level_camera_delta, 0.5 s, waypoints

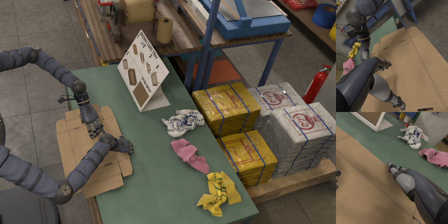R -102 1419 1070, -20 97 12, 81 10 57, 0, tips 65 96 80, 23 81 105, 4 84 111, -13 78 106, -32 68 91. L -262 1368 1163, 2 100 -3, -55 4 83, 96, tips 15 12 123, 21 -106 124, 4 -106 126, -13 -107 122, -28 -104 102. Base. Camera 2270, 8 72 69, 99 -11 0

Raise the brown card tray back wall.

R500500500t500500500i500500500m500500500r500500500l500501501 L506553500501515502500t500500500i500500500m500500500 B500500500
